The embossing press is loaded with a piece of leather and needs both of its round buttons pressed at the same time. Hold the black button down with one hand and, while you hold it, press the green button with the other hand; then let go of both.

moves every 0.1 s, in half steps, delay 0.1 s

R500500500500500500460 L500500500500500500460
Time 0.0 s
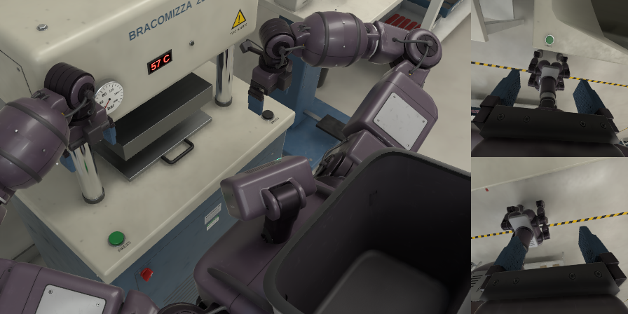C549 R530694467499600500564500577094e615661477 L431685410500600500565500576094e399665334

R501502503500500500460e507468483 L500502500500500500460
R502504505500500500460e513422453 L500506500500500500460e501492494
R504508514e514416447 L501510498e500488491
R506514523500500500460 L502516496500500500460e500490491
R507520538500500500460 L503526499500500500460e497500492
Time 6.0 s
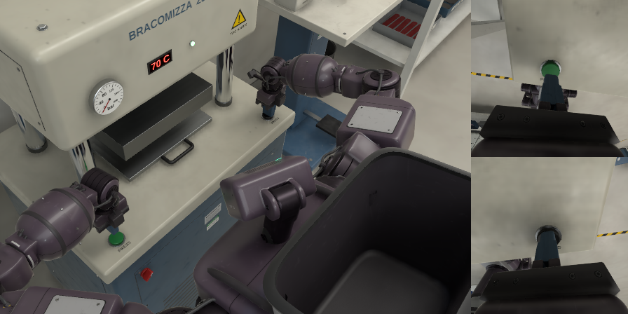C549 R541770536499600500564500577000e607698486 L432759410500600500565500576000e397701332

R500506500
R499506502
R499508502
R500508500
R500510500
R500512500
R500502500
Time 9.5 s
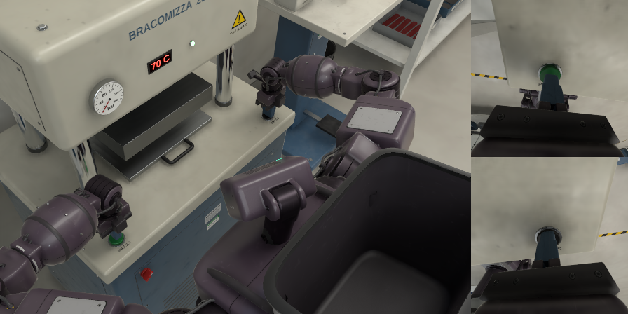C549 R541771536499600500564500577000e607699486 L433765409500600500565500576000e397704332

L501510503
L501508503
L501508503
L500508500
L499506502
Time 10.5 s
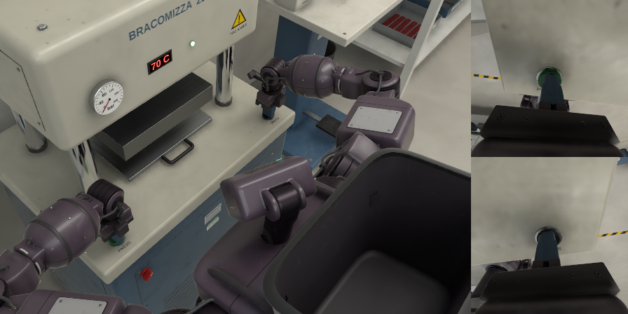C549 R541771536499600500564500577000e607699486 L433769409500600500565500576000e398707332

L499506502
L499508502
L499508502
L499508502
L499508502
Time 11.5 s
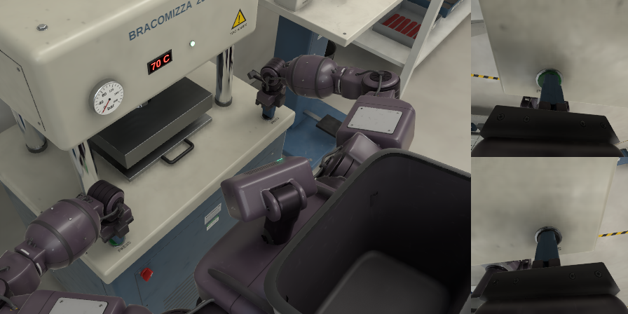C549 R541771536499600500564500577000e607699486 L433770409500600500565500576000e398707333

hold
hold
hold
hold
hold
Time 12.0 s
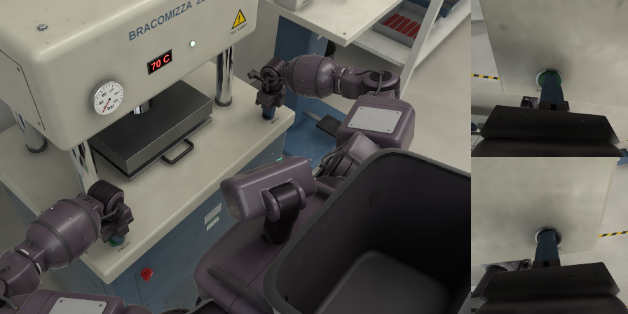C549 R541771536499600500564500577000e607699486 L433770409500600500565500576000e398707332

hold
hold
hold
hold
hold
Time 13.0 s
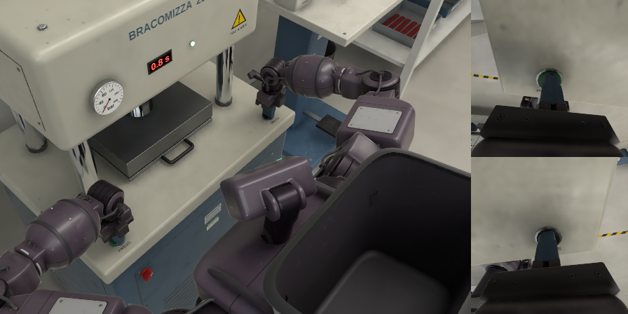C549 R541771536499600500564500577000e607699486 L433770409500600500565500576000e398707332

hold
hold
hold
hold
hold
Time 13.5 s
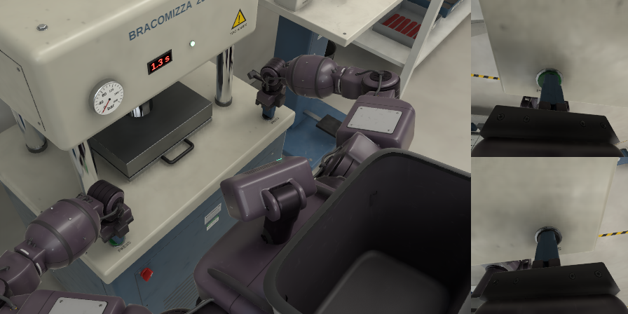C549 R541771536499600500564500577000e607699486 L433770409500600500565500576000e398707332

hold
hold
hold
hold
hold
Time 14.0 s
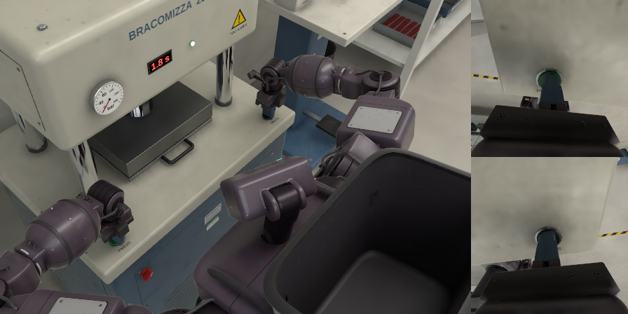C549 R541771536499600500564500577000e607699486 L433770409500600500565500576000e398707332

hold
hold
hold
R500508500 L499498502
R500500500 L501492503
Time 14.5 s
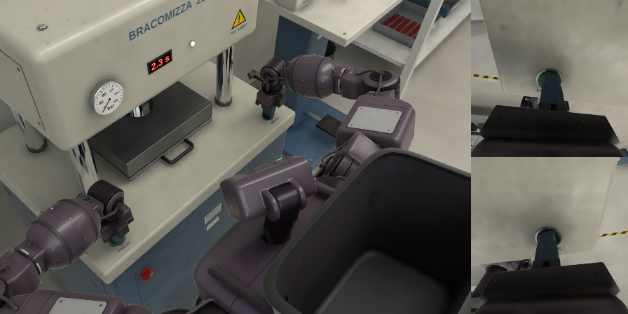C549 R541771536499600500564500577000e607699486 L433770409500600500565500576000e398707332

R501488498 L502480501
R501474498 L501470498
R503464495 L502462496
R502456492500500500540 L505458496500500500540
R504454488500500500540 L505454494500500500540
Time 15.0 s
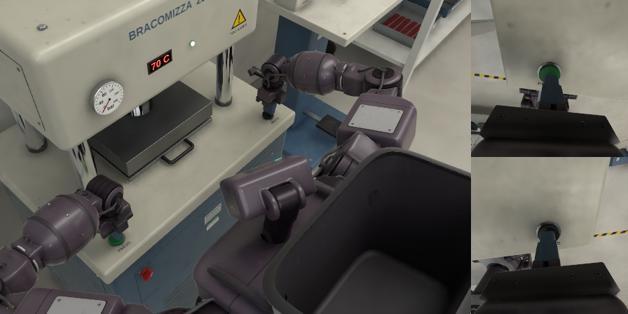C549 R541766535499600500564500577000e608695486 L433764409500600500565500576000e397704332

R505450487500500500540 L507452490500500500540
R508450481500500500540 L512452486498500499540
R510452476498500499540 L516452482498500499540
R510454472498500499540 L519452481500500500540
R511454470500500500540 L520456479500500500540
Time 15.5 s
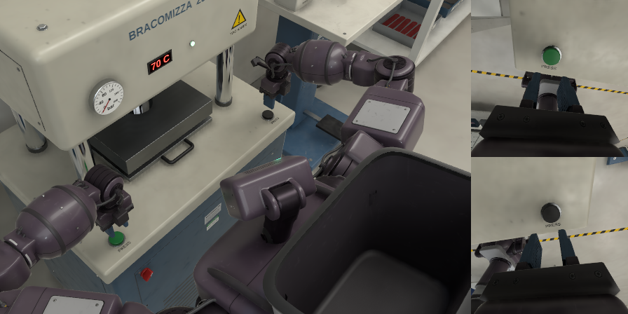C549 R542753531499600500564500577039e612684484 L436751406500600499565501576039e396697330

R514460469500500500540 L520462479500500500540
R514466469 L520466479
R512470473 L519474481
R510476476 L516480483
R508484481 L511486488
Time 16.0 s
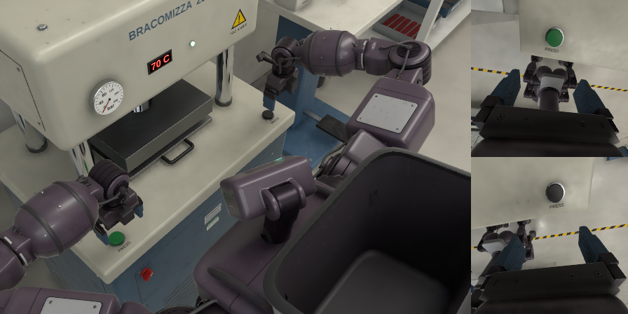C549 R546742523499600500564500577094e616669479 L441741401500600500565500576094e395691328

R507492488 L508490493
hold
R501500498 L503498499
hold
hold
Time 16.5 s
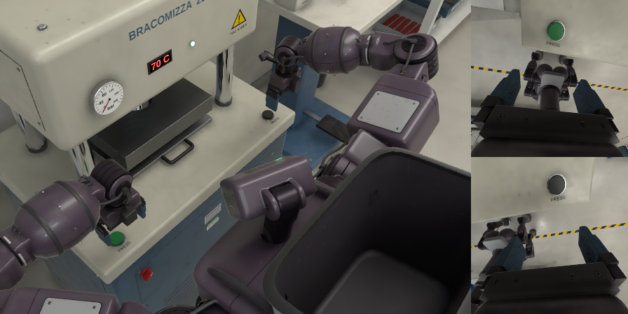C549 R547740520499600500564500577094e616664477 L443738399500600500565500576094e395690327

hold
hold
hold
hold
hold
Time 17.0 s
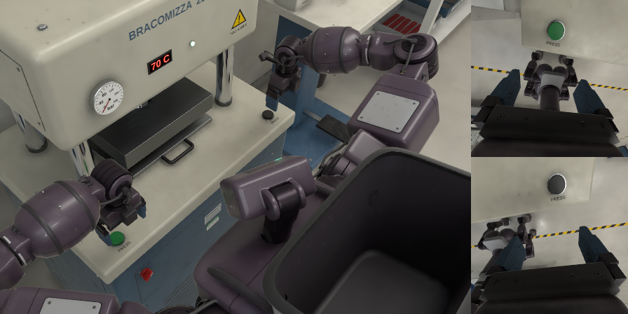C549 R547740520499600500564500577094e616664477 L443738399500600500565500576094e395690327

hold
hold
hold
hold
hold
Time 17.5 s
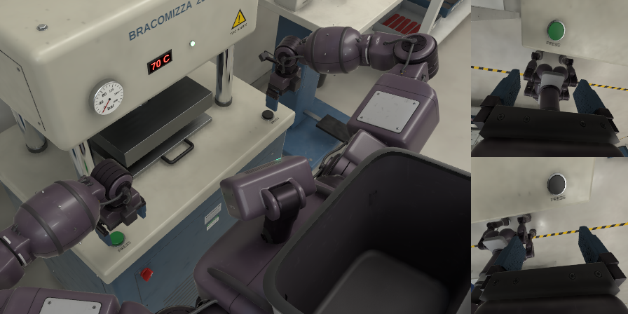C549 R547740520499600500564500577094e616664477 L443738399500600500565500576094e395690327

hold
hold
hold
hold
hold
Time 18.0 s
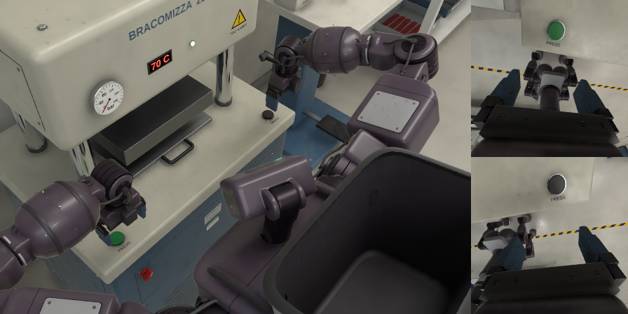C549 R547740520499600500564500577094e616664477 L443738399500600500565500576094e395690327

hold
hold
hold
hold
hold
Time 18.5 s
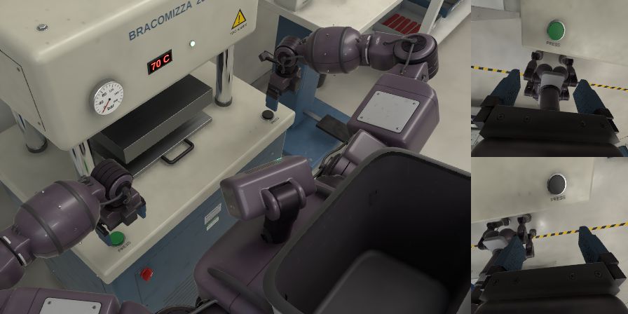C549 R547740520499600500564500577094e616664477 L443738399500600500565500576094e395690327

hold
hold
hold
hold
hold
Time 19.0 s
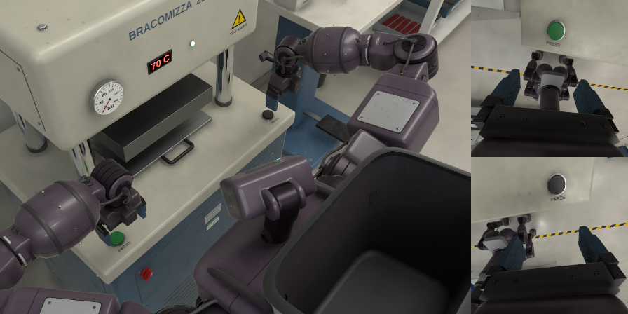C549 R547740520499600500564500577094e616664477 L443738399500600500565500576094e395690327

hold
hold
hold
hold
hold
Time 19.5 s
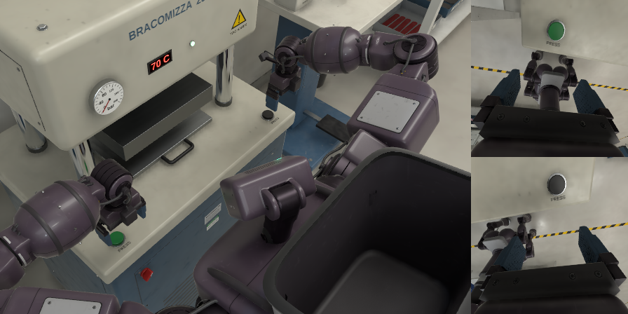C549 R547740520499600500564500577094e616664477 L443738399500600500565500576094e395690327

hold
hold
hold
hold
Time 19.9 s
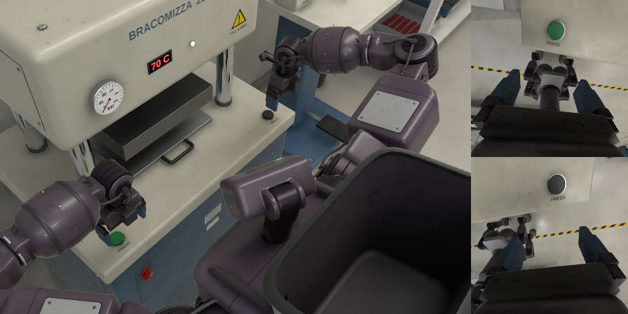C549 R547740520499600500564500577094e616664477 L443738399500600500565500576094e395690327

hold
hold
hold
hold
hold
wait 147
done
